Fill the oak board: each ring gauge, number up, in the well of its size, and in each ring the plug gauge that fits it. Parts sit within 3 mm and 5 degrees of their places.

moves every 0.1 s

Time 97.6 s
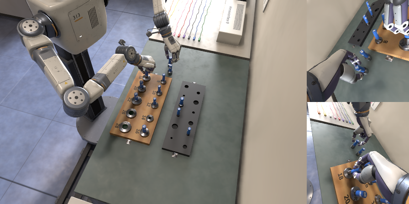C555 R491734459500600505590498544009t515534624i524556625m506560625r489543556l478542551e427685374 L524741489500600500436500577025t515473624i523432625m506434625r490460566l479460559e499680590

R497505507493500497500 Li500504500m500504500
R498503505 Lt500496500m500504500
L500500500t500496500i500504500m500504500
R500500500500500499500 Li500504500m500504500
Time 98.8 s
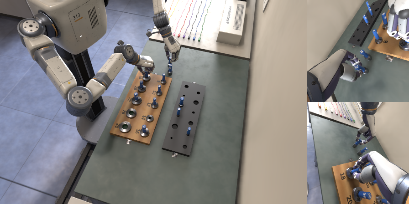C555 R490738461503600498590498544010t515533624i524556625m506560625r489543556l478542551e429688376 L524741489500600500436500576010t515466624i524440625m506442625r490460563l479460556e499680590

Rt500496500i500505500m500505500 Ll500499498
Rt500488500i501512500m500513500r500499502l500499501 Lr500500497l500500498
Rt500490500i500515500m500510500r500498506l501498505 Ll500500498
R500493500i499511500m500505500r500499504l500498504 L500492500r500499497l500500498
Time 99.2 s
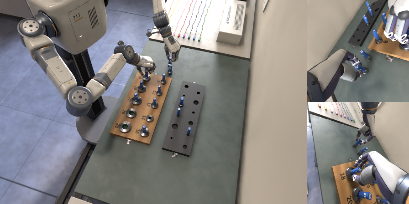C555 R490738461504600498590498544031t515523625i525567625m506572625r490542558l478541552e429688376 L524741489500600500436500576010t515466624i524440625m506442625r490460560l479460554e499680590

R500484499i499505500r501497504l501498504 L500482500
R498474492500502500500r501498504l501499504 L500466497
R494469482500504501500 L498454493500501500500r499499498l500499499
R490472468500507501500r500500502l500500503e482478478 L495450483500503500500
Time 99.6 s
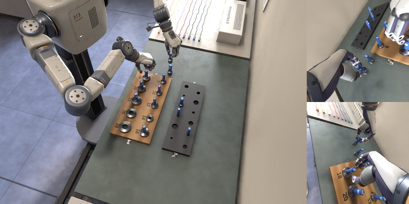C555 R489729458503600498591498542036t514521624i524572625m506572625r491539564l479539558e428683373 L524729488500600500436500577010t515466624i524439625m506442625r490459557l478459552e501674590

R487480456501509500500r500500502e469481473 L492453472500506500500e516529473
R486487448501511500500 L489467458500509500500e523547454
R486491446500511501500r500501501 L487484449500511500500e524552440
R486494445500512501500 L484495443500513500500
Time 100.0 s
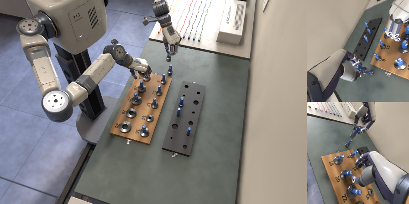C555 R483722439503600499596498529036t514521624i524572625m506572625r491539566l479539559e413676362 L520715473500600499445501583010t515466624i524439625m506442625r490458556l478459551e509690574

R485495446500512501500 L481498443500513500500
R484497447500511501500 L478499444500513500500
R484498447501511500500 L476499446499513500500
R485499446501512500500 L473500447499513500500
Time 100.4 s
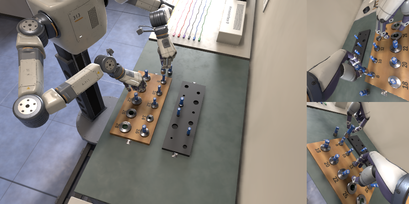C555 R477721417502600499599498513036t514521624i524572625m506572625r491540566l479539559e392673355 L512715450500600499461501592010t515466624i524439625m506442625r490458556l478459551e515702547

R485499446500512501500e454488493 L471500448499512500500
R485499446500512501500e457487496 L468501449499512499500
R485500447500511501500e461489499 L466502453499512499500
R485500446500512500500e461491501 L462504455499513500500
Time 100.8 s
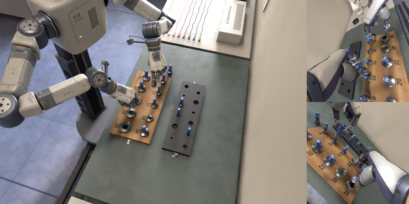C555 R471721394501600499600499496036t514521624i524572625m506572625r491540566l479539559e374669354 L499716429500600499478501598010t515466624i524439625m506442625r490458556l478459551e515706524

R485500446500512500500 L461505457499513500500
R485500449500511500500 L460509458499512500500
R487500454500510501500 L459513460499512500500
R490500464500508501500 L462519465499511500500
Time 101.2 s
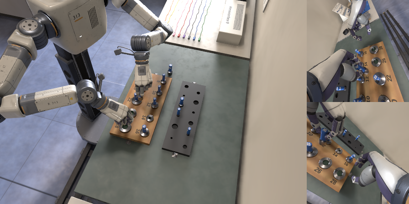C555 R465721374500600500598500480036t514521624i524572625m506572625r491540566l479539559e362666355 L483719412500600498496502600010t515466624i524439625m506442625r490458556l478459551e510708506

R493500473500506500500 L466524470499509500500
R496500485 L477526480499506500500
R498499495500501500500 L488523491
R500500500 L497515498499501500500t501489497i498507497r500499499l500500499
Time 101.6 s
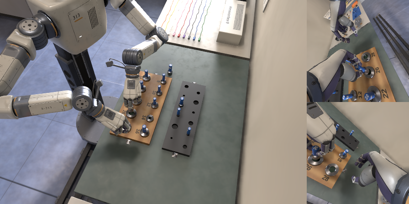C555 R463721366500600500597500475036t514521624i524572625m506572625r491540566l479539559e358665355 L473729403500600498505502600010t516466624i524439625m506442625r490458556l478459551e504712499

hold
hold
L500500500
L500500500
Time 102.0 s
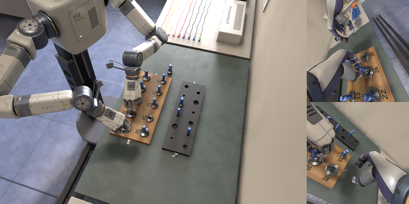C555 R464721366500600500597500475036t514521624i524572625m506572625r491540566l479539559e359665355 L473731403500600497506503600010t516466624i523440625m506442625r490457556l478459551e504713500

L501500500500500502500
L504502500501500507500
L506504500502500510500
L504506500
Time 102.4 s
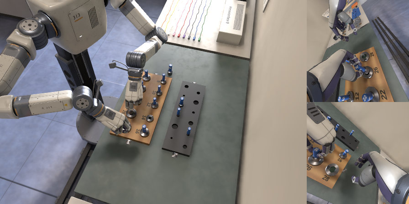C555 R464721366500600500597500475036t514521624i524572625m506572625r491540566l479539559e359665355 L473731403494600498505502600010t516466624i523440625m506442625r490457555l478459551e504713501

L502505500
L503503500
L505502500
L503502500500500498500
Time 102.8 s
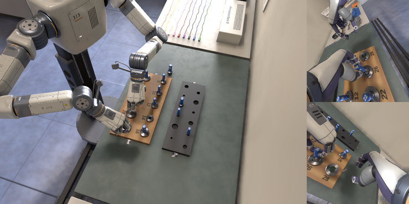C555 R464721366500600500597500475036t514521624i524572625m506572625r491540566l479539559e359665355 L475733403491600499505502600010t516466624i523440625m506442625r490457555l478459551e504713502

L498503500500500495500
L493504500499500493500t500488496
L492504500499500493500
hold
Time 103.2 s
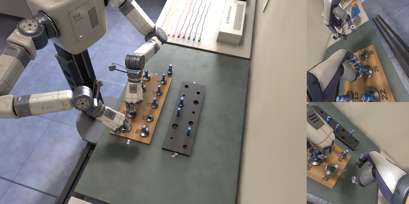C555 R464721366500600500597500475036t514521624i524572625m506572625r491540566l479539559e359665355 L473735403499600498506502600010t515466624i523440625m506442625r490457555l478459551e503714501

L498500500500500498500
hold
hold
L500503500
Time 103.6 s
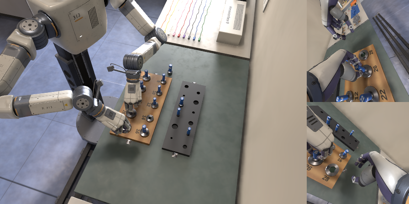C555 R464721366500600500597500475036t514521624i524572625m506572625r491540566l479539559e359665355 L473735403501600498506502600010t515466624i523440625m506442625r490457555l478459551e503714501

L500506500t500491498i500505499m500504498
L500507500t500497499i500502499m500501499
L500505500t500501500i500499500m500499500
Lt500503500i499497500m500497500
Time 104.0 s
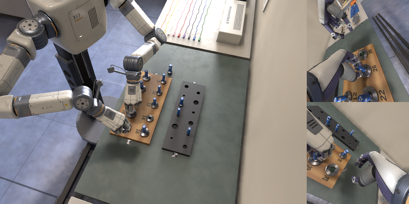C555 R464721366500600500597500475036t514521624i524572625m506572625r491540566l479539559e359665355 L473738403500600498506502600012t515467624i524439625m506441625r490457555l478459551e502715501

Lt500505500i500495500m500495500
Lt500512500i500487500m500486500r500501504l501501503
L500498500t500509500i500491500m500488500l500501503
L500490500m500492500r500502507l501502506
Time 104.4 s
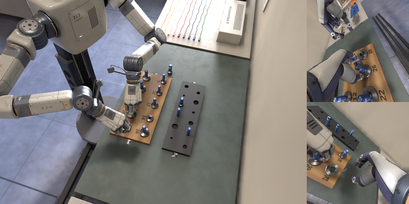C555 R464721366500600500597500475036t514521624i524572625m506572625r491540566l479539559e359665355 L473738403501600498506502600033t515477624i523428625m507430625r490458558l478459553e502715501

R501500500m501501500 L501480502r500501504l500501503
R509500504500499500500 L507472510500498500500r500500502
R519500510500498500500 L515469521500496500500t500503500i501498500m500498500r500500502l500500502
R534500517500496500500 L525474533500493501500r500501503
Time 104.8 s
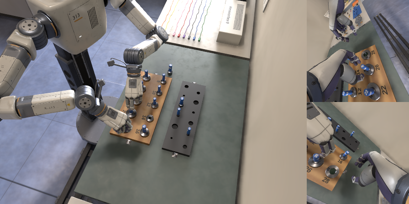C555 R467721368500600500597500476036t514521624i524572625m507573625r491540566l479539559e363666355 L476728407501600498503502600037t515479624i523427625m507427625r490459562l478461556e506712502

R545500523500495500500e549506495 L531483542501491501500t500502500
R551501526500494500500e556505497 L534491547501491500500r500500502l501500502
R552501527499493500500e558505501 L534493548501491500500
R552502527500493500500e557508505 L534495548501490500500
